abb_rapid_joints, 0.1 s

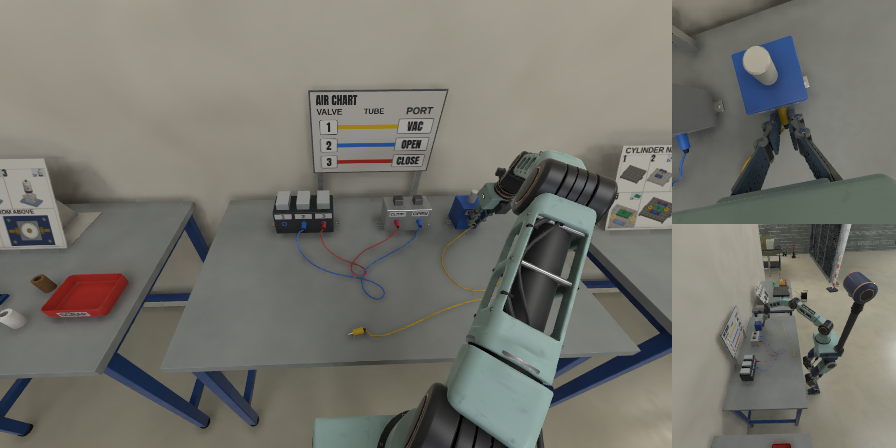R joints 38 63 7 53 6 49 -39, 669 -378 67, 33 0 -94, 0 -100 0, 14. Torso joints 394. Base. Head -2 43. Camera 3 132 686, 73 -3 -68, -3 -100 0
MoveAbsJ [37.9,62.8,7.1,53.3,6.5,48.6,-38.9], vmax, fine, tool0;
g_MoveTo 13.9;
Set_torso [394.1];
Set_base [0.0,0.0,0.0];
Set_head [-2.0,43.0];

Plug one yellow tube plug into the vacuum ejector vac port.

MoveAbsJ [38.0,62.5,7.2,53.9,6.5,48.2,-38.9], vmax, fine, tool0;
g_MoveTo 28.0;
Set_base [0.2,-0.1,0.0];
Set_head [-1.9,43.1];
